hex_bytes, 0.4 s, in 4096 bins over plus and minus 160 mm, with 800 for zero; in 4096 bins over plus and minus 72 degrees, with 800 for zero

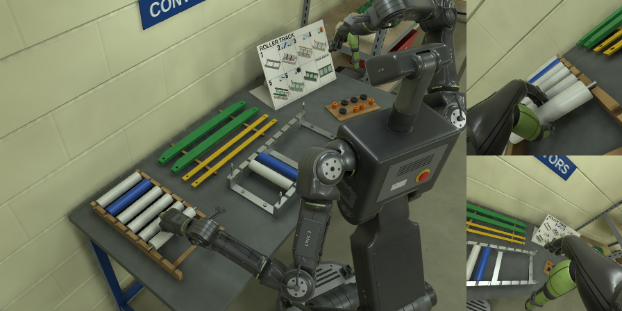R 333 634 1075, 0 100 0, -43 0 90, 96, tips 15 -12 123, 21 106 124, 4 106 125, -13 107 122, -28 104 102. L -199 1109 796, -28 93 23, 72 36 -59, 32, tips 15 -23 124, 24 -70 126, 6 -70 125, -9 -41 58, -21 -40 53. Base. Camera 1156, 0 70 72, 100 0 0

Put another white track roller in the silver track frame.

80080080080080080000080080080080080080080080080080080080080080080087865034E800800800D2D8008008008008008008008008007F47F77FA7FD7F57E8800800800
